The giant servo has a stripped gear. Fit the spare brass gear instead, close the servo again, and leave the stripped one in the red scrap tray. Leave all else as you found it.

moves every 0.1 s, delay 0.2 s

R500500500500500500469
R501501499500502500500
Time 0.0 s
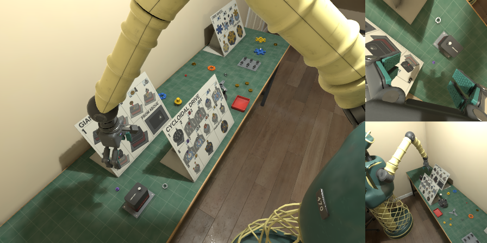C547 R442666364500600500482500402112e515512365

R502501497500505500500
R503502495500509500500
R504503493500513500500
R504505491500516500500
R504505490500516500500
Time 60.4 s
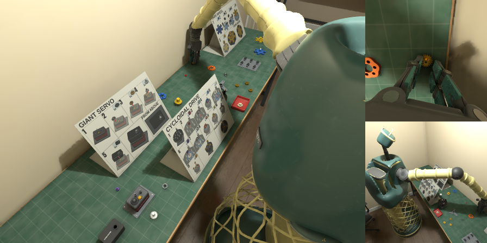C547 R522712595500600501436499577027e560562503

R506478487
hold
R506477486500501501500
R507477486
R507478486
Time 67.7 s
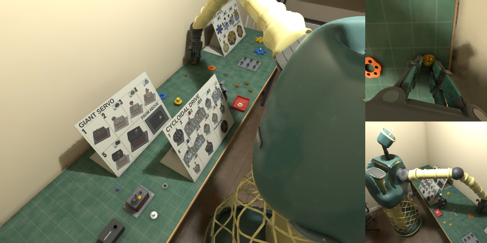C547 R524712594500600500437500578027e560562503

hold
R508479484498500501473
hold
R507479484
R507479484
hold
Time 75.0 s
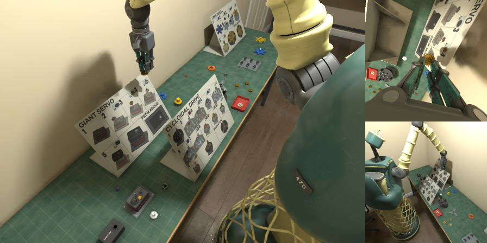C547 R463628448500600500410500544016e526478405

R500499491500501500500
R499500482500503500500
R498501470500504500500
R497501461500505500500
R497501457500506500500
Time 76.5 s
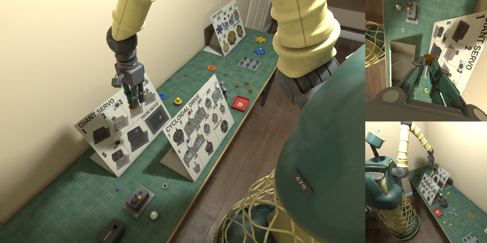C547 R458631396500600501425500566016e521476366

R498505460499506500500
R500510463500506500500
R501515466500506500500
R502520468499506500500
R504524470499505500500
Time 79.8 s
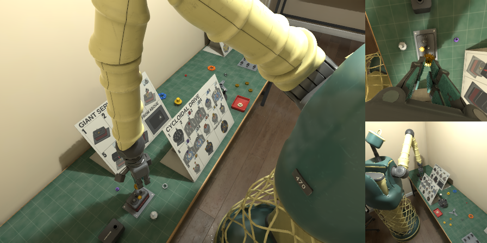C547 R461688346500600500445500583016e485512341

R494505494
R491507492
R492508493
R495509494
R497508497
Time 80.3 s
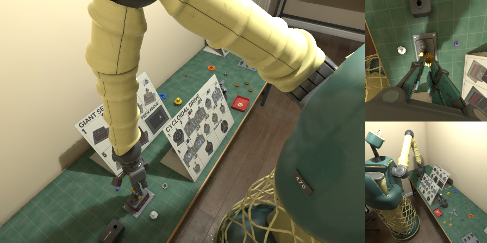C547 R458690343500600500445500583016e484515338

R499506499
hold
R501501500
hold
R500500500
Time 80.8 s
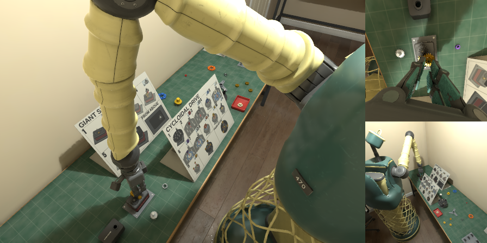C547 R457694342500600500445500583016e482518337

hold
hold
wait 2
R500501500
R500501499
R501501499
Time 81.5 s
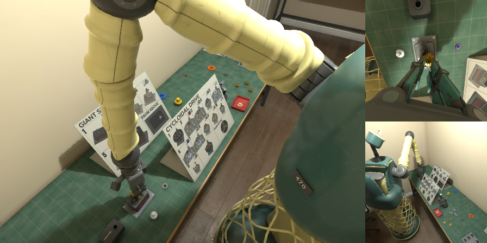C547 R457694342500600500445500583016e481518337

R501501500
R500501500
R500501500
R500502500
hold
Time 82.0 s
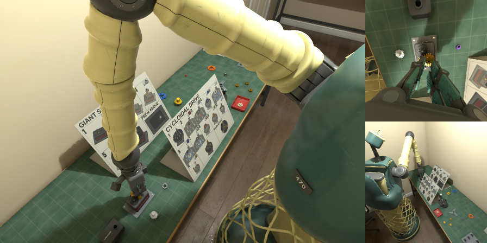C547 R457695342500600500445500583016e481519337

R500502500
R500500500
hold
hold
hold
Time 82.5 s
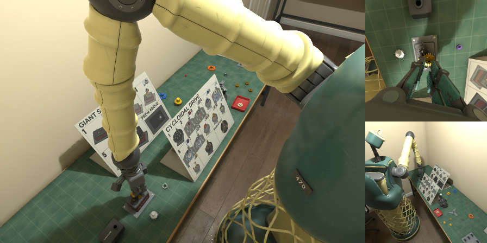C547 R457695342500600500445500583016e481520337

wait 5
R500500500
R500501500
hold
R500502500
hold
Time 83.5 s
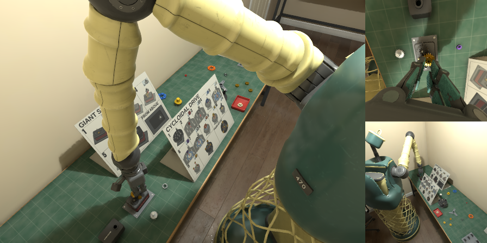C547 R457695342500600500445500583016e481520337

R500502500
hold
R500502500
R500502500
R500502500
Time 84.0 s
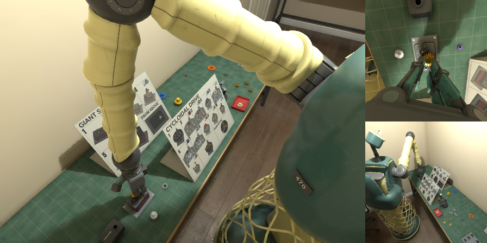C547 R457696342500600500445500583016e480520337

R500501500
R500501500
R500501500
R500502500
hold
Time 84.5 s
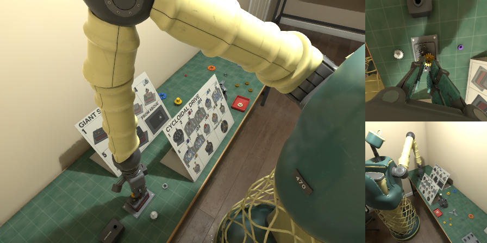C547 R457697342500600500445500583016e479521338

R500501500
R500501500
R500502500
R500502500
hold
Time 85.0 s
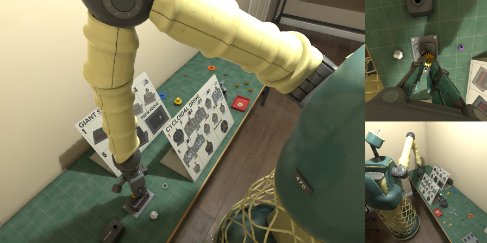C547 R457698342500600500445500583016e479522338

R500501500
hold
R500501500
hold
hold
R500502500
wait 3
R500503500
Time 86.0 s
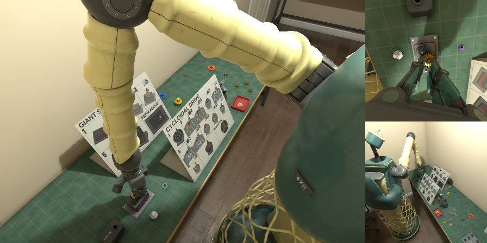C547 R457699342500600500445500583016e478523339

hold
hold
R500501500500500500514
R500500500500500500512
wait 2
R501498499
R501496500
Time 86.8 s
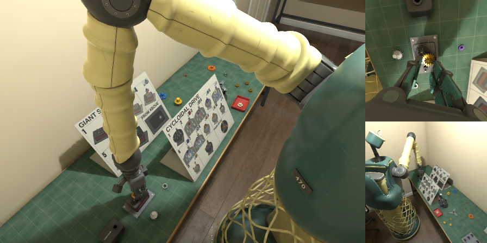C547 R457699342500600500445500583028e478523339

R500493500
R500491500
R500490500
R500491500
R500495500
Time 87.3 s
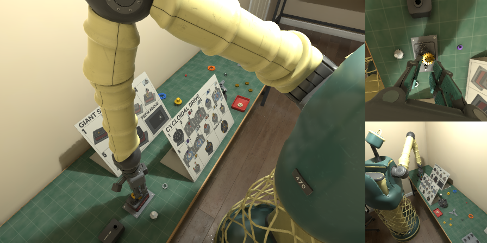C547 R457696342500600500445500583028e480520338

hold
hold
R504499496
R509498492
R515497486
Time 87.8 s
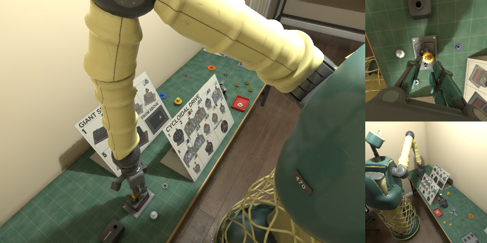C547 R457694342500600500445500583028e481518338

R520497482
R521497480501501500500
R521497480
R520500481
R519505484
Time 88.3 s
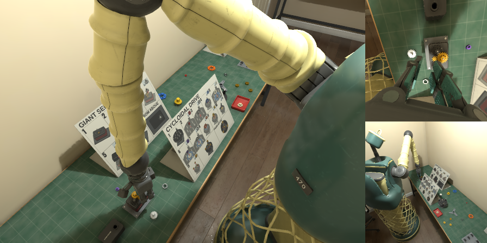C547 R466693334500600500445499584028e485516332

R514514489
R510522492
R505526496
R502526498
R501520500499500500500
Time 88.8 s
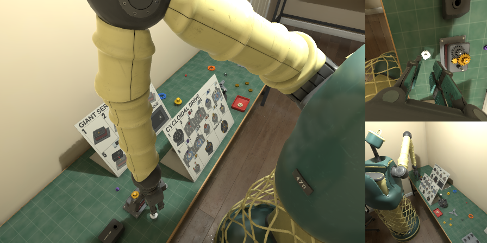C547 R474698327500600501446499584028e483520329

R501512500
R500506499
R500503499
hold
hold
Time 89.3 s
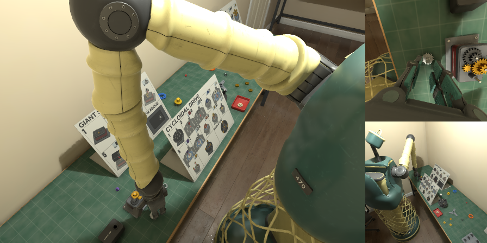C547 R475707326500600500445500584028e476529333

R500500500
hold
hold
R500502500
R501505500
R501509500
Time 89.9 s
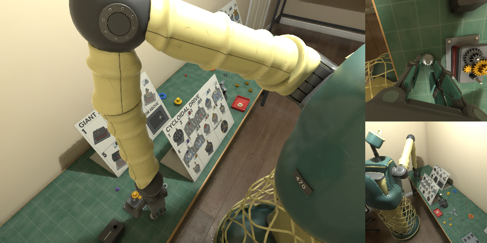C547 R475708326500600500445500584028e476530334

R500510500
R499508500
R500505500
hold
hold
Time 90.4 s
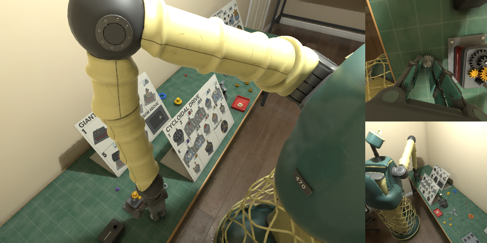C547 R475712326500600500445500584028e473534335

hold
R500500500500500500472
hold
hold
hold
hold
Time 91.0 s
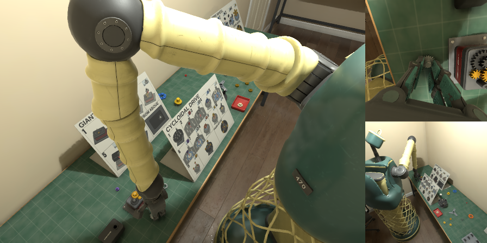C547 R475713326500600500445500584012e473535335

hold
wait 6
R501495500
R501489500
R500481500
R500476500
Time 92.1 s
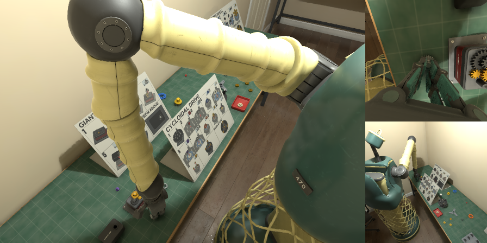C547 R475712326500600500445500584011e473534335

R500473500
R500474500
R497475503
R494477507
R492481511
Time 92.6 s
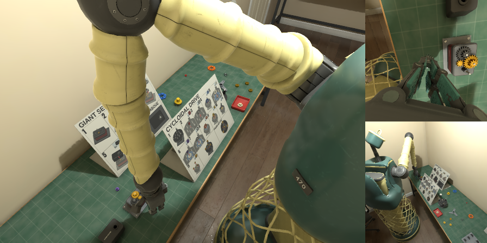C547 R475699326500600500445500584011e481521332

R490485514
R487491518
R485496520
R485499521
R485501522501501500500e493502514
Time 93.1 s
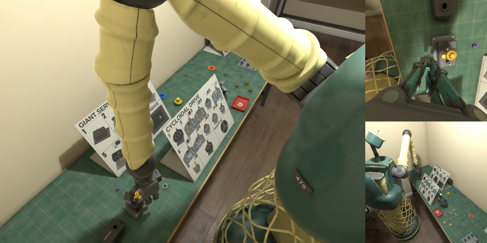C547 R470690333500600500445500584011e487513332

R486502519e492504515
R488504516e492506512
R493507510e493507507
R498508503e494507504
R500505500e496505502
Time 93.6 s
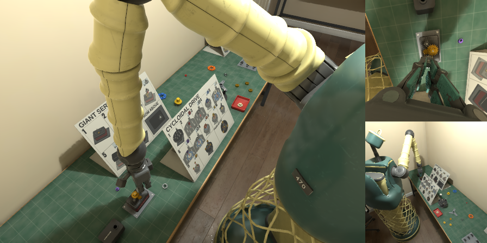C547 R462691344500600500446500584011e483515340

R500502499e498502501
Re499501501
Re500500500
hold
hold
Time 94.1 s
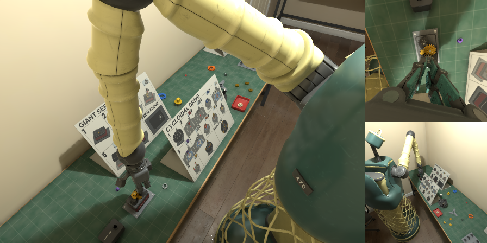C547 R461693345500600501446500584011e481517341

hold
R501501499
hold
R500501499
R500501500
hold
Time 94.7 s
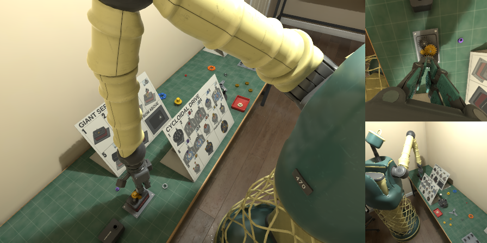C547 R461694345500600501446500584011e481517341

R500501500
hold
R501501499
R501501499
R501502500
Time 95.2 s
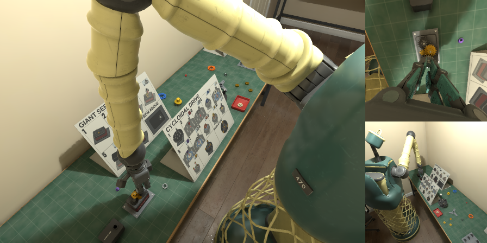C547 R461694345500600501446500584011e480518341

hold
R500502499
R500502499
hold
R501501500
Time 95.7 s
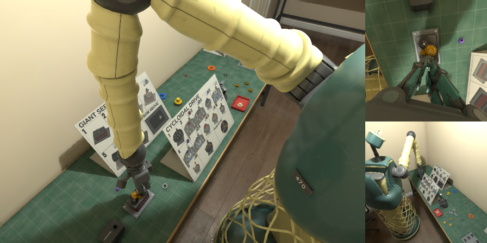C547 R461695345500600501446500584011e480519341

R501502500
hold
R500501499
R500502499
hold
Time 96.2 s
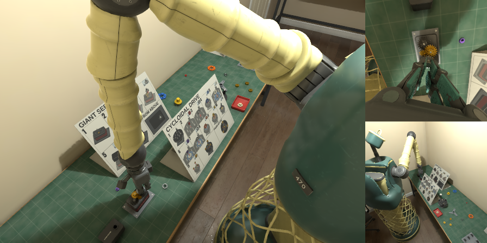C547 R461696345500600501446499584011e479519342

R500501500
R500501500
R500501500
R500501499
hold
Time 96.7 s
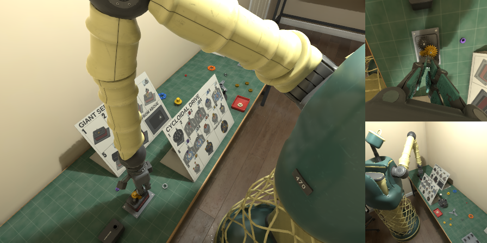C547 R461697345500600501446500584011e479520342

R501502500
hold
R500500500
hold
hold
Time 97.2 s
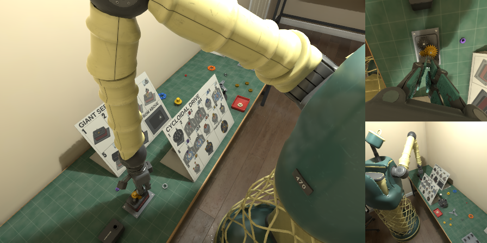C547 R461697345500600500446500584011e478520343

hold
hold
hold
R500500500500500500517
R501500499
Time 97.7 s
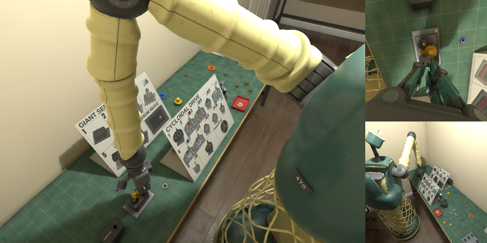C547 R461697345500600500446500584011e479520342

hold
R500499500
hold
hold
hold
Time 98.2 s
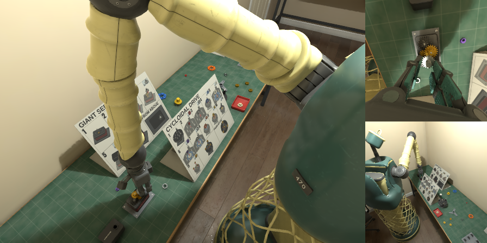C547 R461697344500600500446500584028e479520342

R500499500
R500497500
R501493499
R501489499
R501487500
R500486500
R500490500
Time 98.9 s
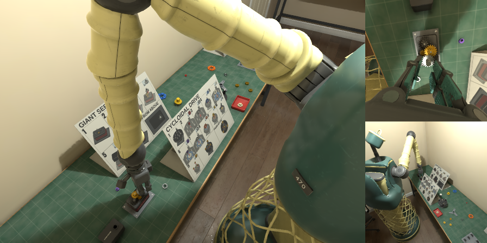C547 R461694344500600500446500584028e481518341

hold
hold
R499500500
hold
hold
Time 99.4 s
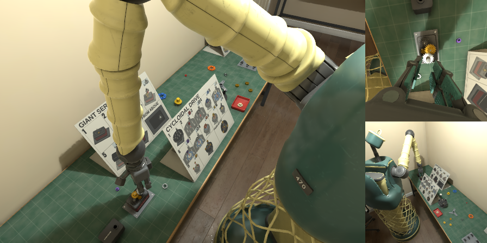C547 R461690344500600500446500584028e483514340

hold
R499500500
hold
hold
R496498494500498500540
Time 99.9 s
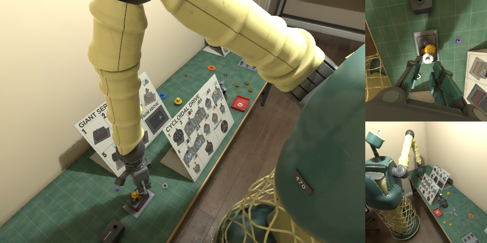C547 R461690345500600500446500584028e483514340

R491497487500496500540
R485496480500493500540
R481496474500491500500
R479498471500490500500
R479501470500489500500
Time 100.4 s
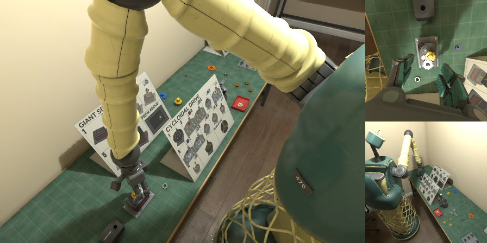C547 R457689339500600500441500581072e485515334

R479503470500489500500
R479504470500490501500
R478505470499490501500
R479506470499490500500
R481509473500490500500
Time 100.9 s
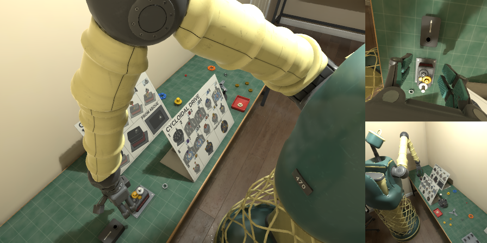C547 R445690323500600501426499568071e489520318

R483513476500491501500e495518490
R488521482
R492527489
R496524494
R498515496
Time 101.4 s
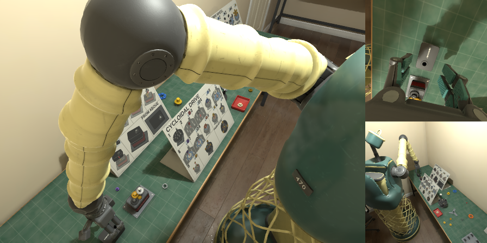C547 R436697310500600501417500555071e487530310

R500507498
R500503499
R499501500
hold
hold
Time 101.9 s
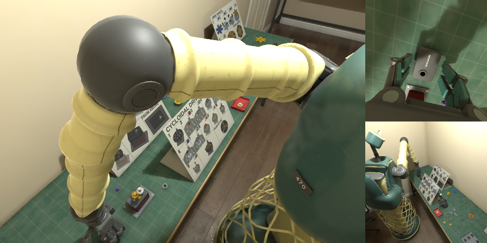C547 R434705308500600500417500555071e484537309

hold
R500502500
R500505500
R501509500500499500500
R501511500
R501512500
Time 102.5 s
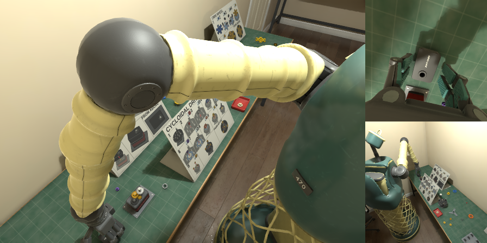C547 R434706308500600500417499555071e483538309

R501511501
R501508501
R501506500
hold
hold
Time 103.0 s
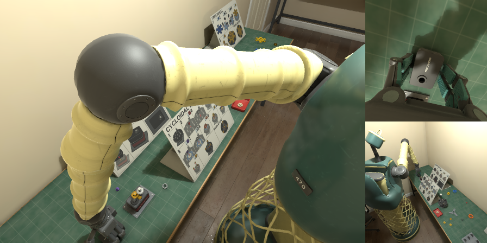C547 R434712308500600500416500555071e481543309

hold
hold
R500500500500500500471
hold
hold
hold
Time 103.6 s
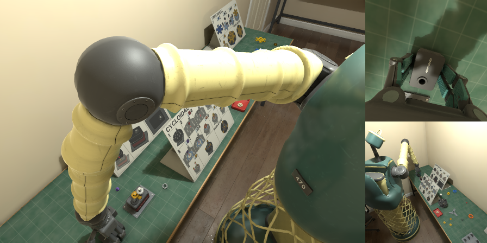C547 R434712308500600500416500555069e480543309

hold
hold
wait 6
R500493500
R500486500
R501477499
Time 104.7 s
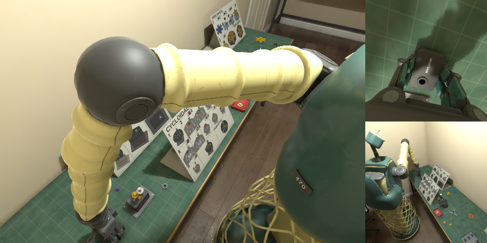C547 R434712308500600500416500555054e480544309

R501471500
R501467502
R503469505
R506473510
R510476516
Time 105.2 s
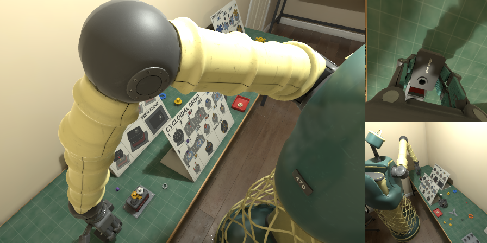C547 R435698309499600500416499555054e486533309

R512479519
R514482521
R516489523
R517496525
R517500527
